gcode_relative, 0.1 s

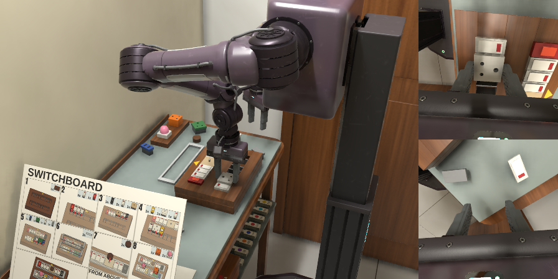R 256 -272 115, 0 0 -100, 86 -52 0, 53. L 247 26 92, 0 0 -100, 100 1 0, 44. Base. Camera -171 1081 935, 35 -77 -53, -91 -40 -1

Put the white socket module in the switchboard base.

T2 G91 G1 X0.1 Y-0.1 Z3.5 A0.0 B0.0 C0.0 S34.7
